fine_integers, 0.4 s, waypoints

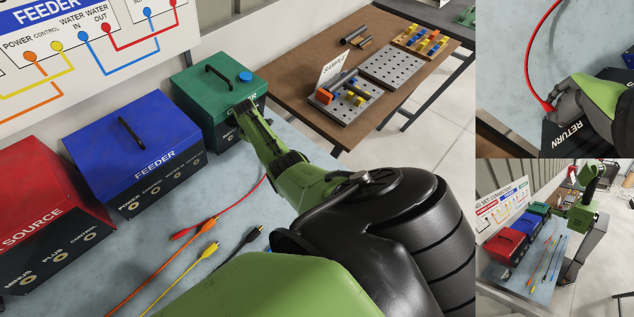R 563 -433 73, 37 -76 -54, -15 52 -84, 11, tips 18 32 124, 30 58 125, 5 57 123, -10 43 55. Base. Head -33 58. Camera 106 -38 800, 44 -29 -85, -55 -84 0
56276,-43262,7323,-4501,25055,-13492,1063,1786,3173,12430,3019,5783,12521,538,5687,12310,-1014,4300,5549,0,0,0,-5765,10129

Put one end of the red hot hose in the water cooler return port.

56394,-43211,7238,-4540,25078,-13493,0,1775,6838,10618,2001,3735,11580,538,4487,11810,-1011,4260,5586,6,0,4,-5762,10129
